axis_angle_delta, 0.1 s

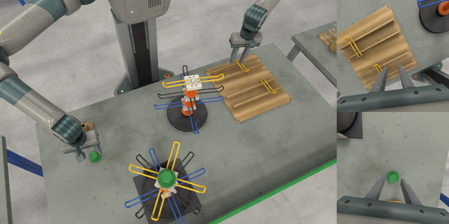R 592 -444 51, 0 0 -100, -12 -99 0, 57. L 442 346 119, 0 -1 -100, -33 -95 0, 38. Base. Camera 975 -267 944, -43 20 -88, 40 92 1

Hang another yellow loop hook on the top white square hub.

right position: 0.0 0.0 0.0
left position: -1.4 5.2 -4.2; rotation: 0.04 0.01 1.00 12.1
base: 0.0 0.0 0.0
